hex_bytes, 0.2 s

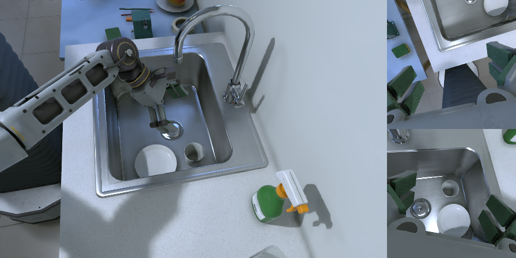R -4 623 406, 60 79 -13, -21 0 -98, 112. L -311 425 659, 16 99 -6, 21 -9 -97, 112. Camera 1629, 6 87 49, 100 -7 0

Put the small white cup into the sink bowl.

done
